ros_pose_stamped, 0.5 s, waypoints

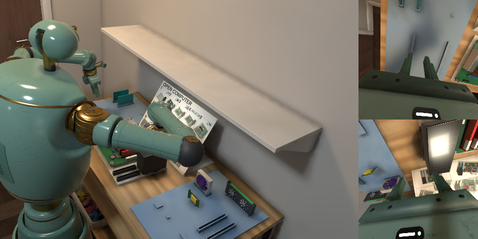R 413 -274 152, 26 -6 -96, 24 97 0, 70. L 485 315 146, 20 -4 -98, -23 -97 0, 29. Base. Camera -404 -942 964, 68 51 -53, 66 -75 11
right_pose: {position: {x: 0.4131, y: -0.2743, z: 0.1517}, orientation: {x: 0.121, y: 0.984, z: -0.014, w: 0.132}}
right_gripper: {position: 0.0698}
left_pose: {position: {x: 0.4845, y: 0.3146, z: 0.1461}, orientation: {x: 0.988, y: -0.114, z: 0.101, w: 0.010}}
left_gripper: {position: 0.0291}
base: {forward: 0.0000, left: 0.0000, turn_left: 0.000}

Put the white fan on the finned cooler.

right_pose: {position: {x: 0.4318, y: -0.3610, z: 0.1445}, orientation: {x: 0.112, y: 0.985, z: -0.013, w: 0.132}}
right_gripper: {position: 0.0827}
left_pose: {position: {x: 0.4845, y: 0.3147, z: 0.1460}, orientation: {x: 0.988, y: -0.114, z: 0.100, w: 0.009}}
